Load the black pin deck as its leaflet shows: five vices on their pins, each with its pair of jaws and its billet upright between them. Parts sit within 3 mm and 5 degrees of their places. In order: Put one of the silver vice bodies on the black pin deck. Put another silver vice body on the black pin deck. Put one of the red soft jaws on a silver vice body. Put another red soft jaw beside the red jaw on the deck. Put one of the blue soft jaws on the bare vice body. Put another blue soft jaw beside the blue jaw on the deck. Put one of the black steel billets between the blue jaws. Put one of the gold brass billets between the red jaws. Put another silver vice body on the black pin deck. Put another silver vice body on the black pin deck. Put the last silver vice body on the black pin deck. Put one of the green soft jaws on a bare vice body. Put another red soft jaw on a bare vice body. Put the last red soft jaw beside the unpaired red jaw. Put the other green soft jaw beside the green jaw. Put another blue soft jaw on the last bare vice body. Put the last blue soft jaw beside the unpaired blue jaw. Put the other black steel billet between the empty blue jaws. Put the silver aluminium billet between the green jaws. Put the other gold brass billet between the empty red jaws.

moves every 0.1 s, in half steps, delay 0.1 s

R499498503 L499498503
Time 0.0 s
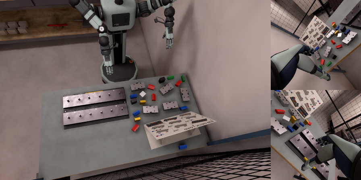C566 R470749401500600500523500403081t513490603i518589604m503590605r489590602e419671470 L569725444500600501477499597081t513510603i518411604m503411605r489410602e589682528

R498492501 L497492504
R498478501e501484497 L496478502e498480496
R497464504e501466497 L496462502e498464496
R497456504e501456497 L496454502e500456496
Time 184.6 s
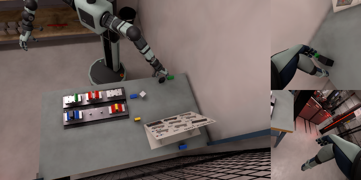C566 R330739436500600500443500418081t513490603i518589604m503590605r489590602e346661521 L577789412499600500400499500071t513502605i517419605m503419606r489419603e508686425

L596520537499470498500
L588530533499472498500
L566542525500480500500
L542548517500488500500
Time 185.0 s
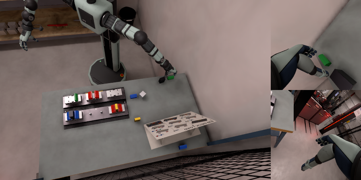C566 R330739436500600500443500418081t513490603i518589604m503590605r489590602e346661521 L597795418499600500402499479071t513502605i517419605m503419606r489419603e520697428

L519540511499494498500
L505524506
L499510503
hold
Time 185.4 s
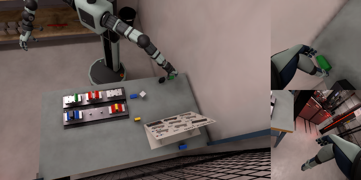C566 R330739436500600500443500418081t513490603i518589604m503590605r489590602e346661521 L601802420500600500403500475071t513502605i517419605m503419606r489419603e525706430

hold
hold
L501506502500498500500
L501512502
L500522504
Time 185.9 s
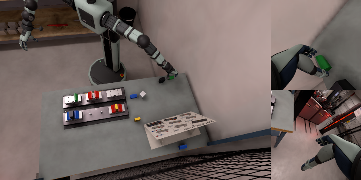C566 R330739436500600500443500418081t513490603i518589604m503590605r489590602e346661521 L601803420500600500403500475071t513502605i517419605m503419606r489419603e526707430

L499528503t500499500i500502500m500501500r500501500
L499524503t500496500i500505500m500505500r500504500
L499514503t500492500i500508500m500508500r500507500
Lt500490500i500510500m500511500r500510500
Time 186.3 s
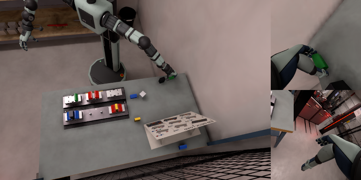C566 R330739436500600500443500418081t513490603i518589604m503590605r489590602e346661521 L601809420500600500403500475065t513500605i517422605m503421606r489421603e527712431

Lt500495500i501500500m500503500r500506500
L499498503t500490500i500506500m500502500r500506500
Lt501475497i500514499m500506499
Lt503461490i499524497m500512498
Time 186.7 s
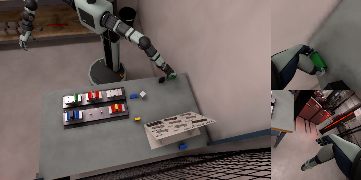C566 R330739436500600500443500418081t513490603i518589604m503590605r489590602e346661521 L601809420500600500403500475054t513494605i518427605m503427606r489429603e527712431

L500496504t503461488i499524496m500513497
L500486504t504460487i499527495m500516497r500501500
L498472501i500528494m501517496r500504500
L490446498498502501500t503462488
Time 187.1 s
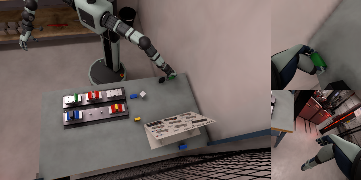C566 R330739436500600500443500418081t513490603i518589604m503590605r489590602e346661521 L601808420500600500403500475050t513490605i517428605m503427605r489432603e527712431

L475424495498506501500t502468491i500523496m501514497
L452416488500510500500t501474495i500518498m500510499
L429422482500516500500t500482497i500514499m500508499
L410438476500520500500t500487498i500511499m500506499e437418491
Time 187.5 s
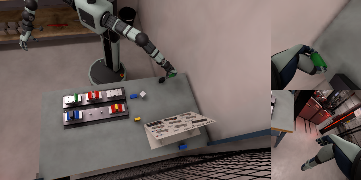C566 R330739436500600500443500418081t513490603i518589604m503590605r489590602e346661521 L596795418500600500402500478050t513491605i518429605m504428605r489435603e520699428

L400454474500522500500t500490499i499509500m500505500
L397470473500524500500t501487499i499510499m500507499
L394478470500524500500t501478497i499514499m500509499
L394486470500524500500t503466492i500520497m500511498
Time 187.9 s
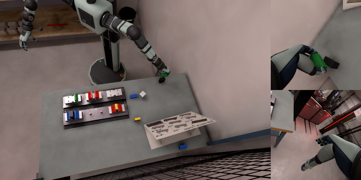C566 R330739436500600500443500418081t513490603i518589604m503590605r489590602e346661521 L576785412500600499400500494052t513493604i518429605m504428605r489435603e507683426

L388490468501524502500t504458487i500524495m500513497
L389490470501524502500
L391490469500524500500t503461488m500514497r500501500
L392490471500524500500t503465491i499523496m500514498
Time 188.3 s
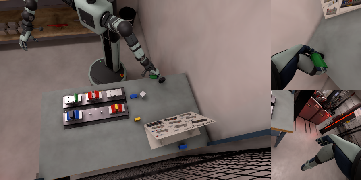C566 R330739436500600500443500418081t513490603i518589604m503590605r489590602e346661521 L553783405500600500401500512050t513491604i518429605m503429605r489435603e493676425

L391492469498524501500t502471493i499519497m500511498
L391492469498524501500t501478496i499515498m500509498
L391492469500524500500t501483498i499512499m500507499
L391490469500524500500t501487499i500510499m500506499
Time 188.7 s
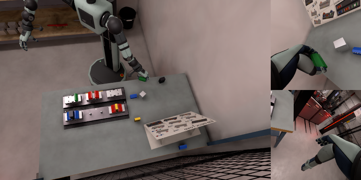C566 R330739436500600500443500418081t513490603i518589604m503590605r489590602e347661521 L530782398500600499404500529050t513492604i518429605m503429605r489436603e479672425

L392490471500524500500t501488499i500508499
L389490470501524502500t501484499i500510500
L391492469501524502500t502476497i500513499m500508499
L391492469500526500500t503465492i499520497m500511498
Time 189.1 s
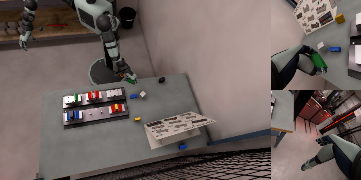C566 R330739436500600500443500418081t513490603i518589604m503590605r489590602e347661521 L507780391500600500411500546051t513493604i518430605m503429605r489436603e464670427

L392490471498526501500t503458487i499525495m500514497
L391490469498524501500
L390490467498524501500t503461488
L394490470500524500500t502464490i500523496m501513497
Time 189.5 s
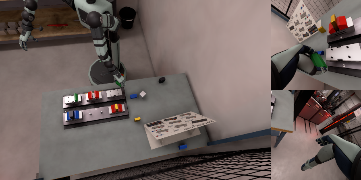C566 R330739436500600500443500418081t513490603i518589604m503590605r489590602e347661521 L484779384500600500421500561050t513491605i517429605m503429605r489436603e450669432

L391490469500524500500t502470493i500520497m501511498
L391492469500524500500t501477496i500516498m501509499
L394492470500524500500t500483498i500512499m501507499
L393490468499526503500t500486498i500510499m500506499
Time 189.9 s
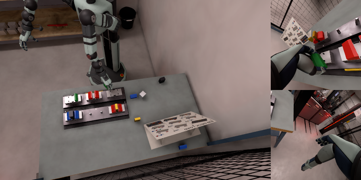C566 R329739436500600500443500418081t513490603i518589604m503590605r489590602e347661521 L461778377500600500433500574050t513492605i517429605m503429605r489436603e440671436

L394490470499524503500t500488499i500509500m500505500
L394490470500524500500t500484498i500510499m500506499
L393490468500524500500t501476497i500514499m500509499
L393492468500526500500t502465492i500521497m500512498
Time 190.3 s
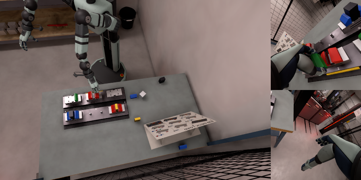C566 R329739436500600500443500418081t513490603i518589604m503590605r489590602e347661521 L438776370500600500447500585051t513493604i517429605m503429606r489436603e433674439

L393492468498526501500t503461490i500523496m500513498
L394492470498524501500t503463490m501513497
L394494470498524501500i499522496
L398504470500524500500t503466491i499521496
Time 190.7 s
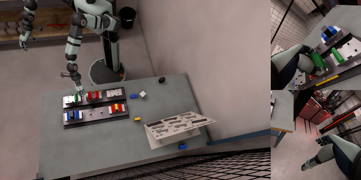C566 R329739436500600500443500418081t513490603i518589604m503590605r489590602e347661521 L414775363500600500463500593050t512492605i518429605m503429606r489436603e426681439

L403518470500522500500t502470493i499519497m500512498
L427534478498518501500t502474495i499517498m500510498
L453544486498512501500t502478497i499514499m500508499
L479538493t502481498i499513499
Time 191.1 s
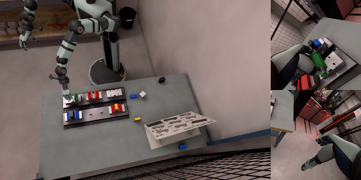C566 R329739436500600500443500418081t513490603i518589604m503590605r489590602e347661521 L394779357500600500478500598050t512492604i518429605m504429605r489436603e420692436

L495526498499502503500t501482498i500512499
L503512501
Lt501475496i500515498m500509498
Lt502467493i499519497m500511498
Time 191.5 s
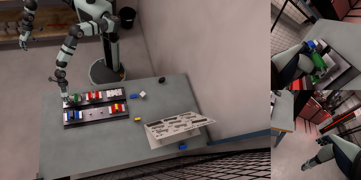C566 R329739436500600500443500418081t513490603i518589604m503590605r489590602e347661521 L391785356499600500481500598051t513493605i518429605m504429606r489436603e419698434

Lt503464491i499521496m500512497
Lm500512498
Lt503465492
Lt502467492i500520497
Lt502470493i500519497m500511498
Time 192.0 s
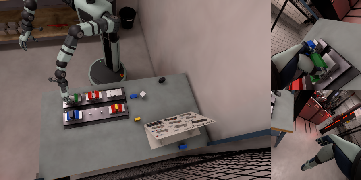C566 R329739436500600500443500418081t513490603i518589604m503590605r489590602e347661521 L391786356499600500481500598050t513492605i518430605m503429605r489436603e419698434

Lt502473495i500516498m500510498
Lt502476496i499515498m500509498
Lt501478497i499514499m500508499
Lt501479497i499513499
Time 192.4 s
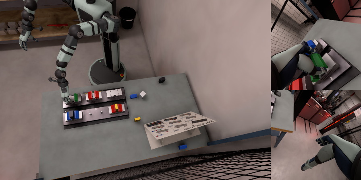C566 R329739436500600500443500418081t513490603i518589604m503590605r489590602e347661521 L391786356499600500481500598050t513492605i518429605m503429605r489436603e419698434

L504498503
Lt501477496i500515498
Lt501472494i500518497m501510498
Lt502468493i500520497m501512498
hold
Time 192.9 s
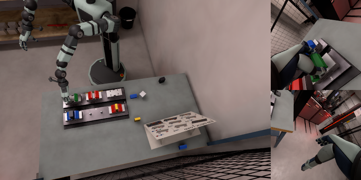C566 R329739436500600500443500418081t513490603i518589604m503590605r489590602e347661521 L391786356499600500481500598050t513492604i518429605m503429606r489436603e419698434

L503500501501500497500
L503504501t502470493i499519497m500511498
L501510502501502497500t501471494i499518498
L500514500501502497500t501473495i499517498m500510498
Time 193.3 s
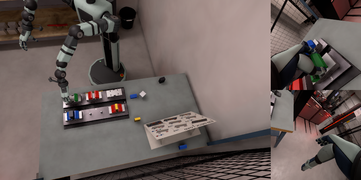C566 R329739436500600500443500418081t513490603i518589604m503590605r489590602e347661521 L391786356500600500481500598050t513492605i518429605m504429606r489436603e419699434

L503514501501502497500t501475495i500516498
L503514501t501476496m500509498
L503514501i500515498
L503512501t501476496
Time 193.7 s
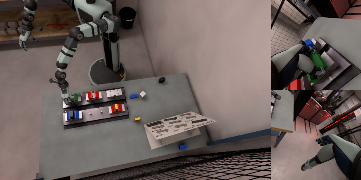C566 R329739436500600500443500418081t513490603i518589604m503590605r489590602e347661521 L391790356502600501482500598050t513492604i518429605m503429605r489436603e418702433

L504510503
hold
hold
Lt501481498i499512499m500507499
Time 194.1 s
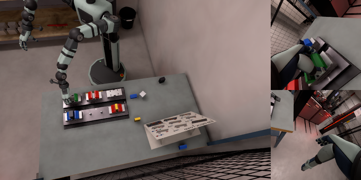C566 R329739436500600500443500418081t513490603i518589604m503590605r489590602e347661521 L391792356502600501482500598051t513492604i518429605m503429605r489436603e418704433

Lt500493500i500505500m500503500
Lt500501500i501500500m500499500
Li500499500r500499500
Li500499500m500499500r500498500
L501498502t500501500i500499500m500499500
Lt500502500i500498500m500497500r500496500
Lt500507500i500494500m500494500r500492500
Li500493500m500494500r500488500
Lt500504500i500496500m500496500r500489499
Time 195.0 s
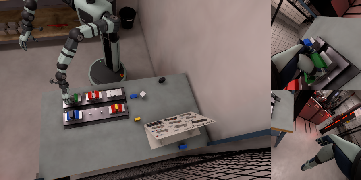C566 R329739436500600500443500418081t513490603i518589604m503590605r489590602e347661521 L391792356502600501482500598059t513496605i518425605m503425605r489432603e418704433

Lm500499500
Lt500499500m500501500
L504496503m500501500
L504490503
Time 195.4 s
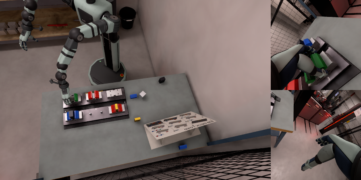C566 R329739436500600500443500418081t513490603i518589604m503590605r489590602e347661521 L391792356502600501482500598067t513500604i518421605m503421605r489421602e418704433

L503480501r500501500
L501462502
L501444502t500498500i499502500m500501500r500502500
L502430504t500495500i499505500m500505500r500505500
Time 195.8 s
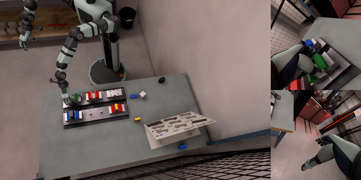C566 R329739436500600500443500418081t513490603i518589604m503590605r489590602e347661521 L391788356502600501482500598066t513500604i518421605m503422605r489421602e419701433

L504422503i500505500r500506500
L504428503t500495500i500505500m500505500r500506500
L504442503i500502500m500501500
L503460501t500484499i500509500m500505499
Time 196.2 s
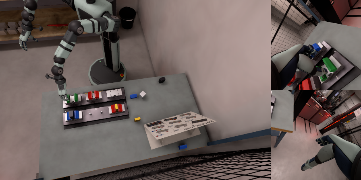C566 R329739437500600500443500418081t513490603i518589604m503590605r489590602e347661521 L391773356502600500482500598056t513495604i518426605m503426605r489427602e420691437

L503476501t500498500i500502500m500502500
L503488501t500490500i500506500m500504500
Lt500506500i500498500m500500501
Li500498500
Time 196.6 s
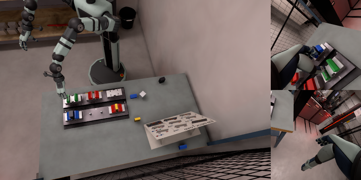C566 R329739436500600500443500418081t513490603i518589604m503590605r489590602e347661521 L391767356502600501482500598044t513488604i518431605m503430605r489429602e421688438

Lm500499500
hold
B500503500
B501510500
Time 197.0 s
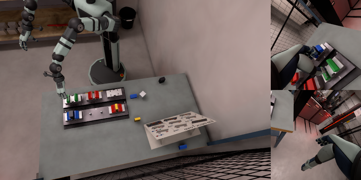C566 R329739436500600500443500418081t513490603i518589604m503590605r489590602e347661521 L391767356502600501482500598050t513492604i518430605m503430606r489429602e421688438

B503518500
L507500496500500500500 B504526500
B505533500
B506541500
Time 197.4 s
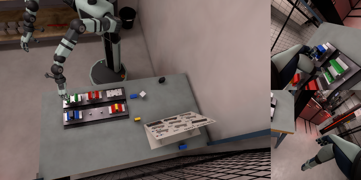C566 R334739432500600499443500418081t513490603i518589604m503590605r489590602e352661516 L395767352503600500482500598050t513492604i518430605m503430605r489429602e426688433

L505498502 B507547500
B508552500
B509557500
B509561500
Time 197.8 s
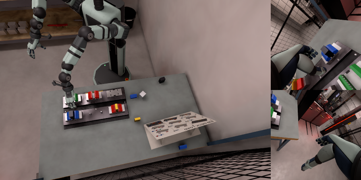C566 R348739419500600500443500418081t513490603i518589604m503590605r489590602e366661503 L410767338503600500482500598050t513492604i518430605m503430605r489429602e440688420

B509565501
B510567501
B510569500
B510570500
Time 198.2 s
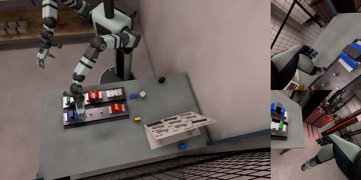C566 R368739400500600500443500418081t513490603i518589604m503590605r489590602e386661484 L430767319503600501482500598050t513492604i518430605m503429605r489429602e460688401

B510569500
B511569500
B510566500
B509563500
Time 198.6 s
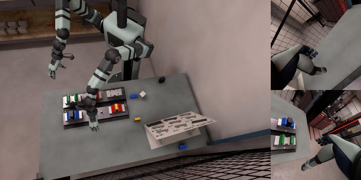C566 R390739379500600500443500418081t513490603i518589604m503590605r489590602e407661464 L452767299502600500482500598050t513492604i518430605m503429605r489429602e482688381

B509560500
B508554500
B507549500
B506544500
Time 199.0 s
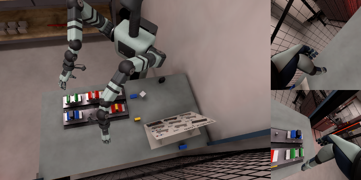C566 R409739362500600500443500418081t513490603i518589604m503590605r489590602e426661447 L471767281502600501482500598050t513492604i518430605m503429605r489429602e501688364

B506536500
B505530500
B503521500
B502514500
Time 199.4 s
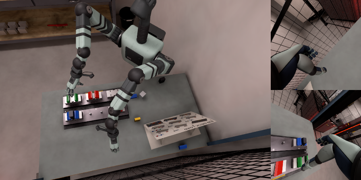C566 R421739350500600500443500418081t513490603i518589604m503590605r489590602e438661436 L483767270502600501482500598050t513492604i518430605m503429605r489429602e513688352

hold
hold
hold
hold
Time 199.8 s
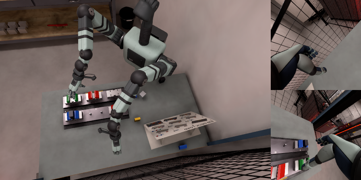C566 R423739348500600500443500418081t513490603i518589604m503590605r489590602e440661433 L485767268502600501482500598050t513492604i518430605m503429605r489429602e515688350

hold
hold
hold
hold
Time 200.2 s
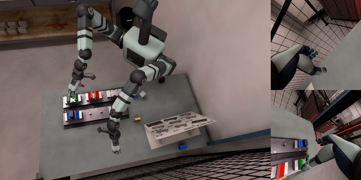C566 R423739348500600500443500418081t513490603i518589604m503590605r489590602e440661433 L485767268503600501482500598050t513492604i518430605m503429605r489429602e515688350

hold
L502486504
L506470504
L518446505503500501500
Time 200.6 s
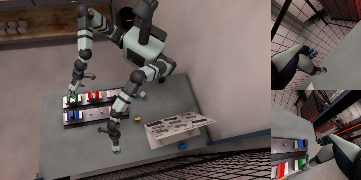C566 R423739348500600500443500418081t513490603i518589604m503590605r489590602e440661433 L485766268503600501482500598050t513492604i518430605m503429605r489429602e515688350

L535426507
L560422513505498502500
L582426517510498502500
L600440517513498503500
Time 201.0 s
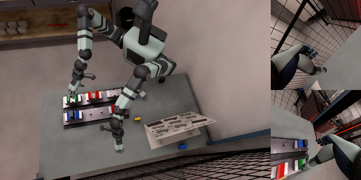C566 R423739348500600500443500418081t513490603i518589604m503590605r489590602e440661433 L491753269502600503482498598050t513492604i518430605m503429605r489429602e521678353

L609454517513498503500
L613468520513496503500
L611476521513496503500
L613480520513498503500
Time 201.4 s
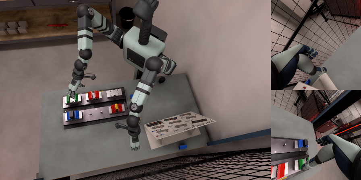C566 R423739348500600500443500418081t513490603i518589604m503590605r489590602e440661433 L513743273500599511480489597050t513492604i518430605m503429605r489429602e535665356

L614484522513498505500
L616486523513496505500
L615486521514496502500
L614484522514498502500
